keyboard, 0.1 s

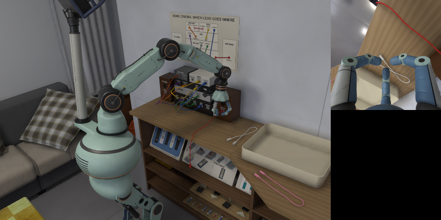R 254 783 1429, -9 98 -16, 68 17 72, 22, tips 0 -19 133, 17 9 132, -17 10 133. Base. Camera 923, -3 45 89, 100 7 0

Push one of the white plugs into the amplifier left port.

B 0 -6 0.0
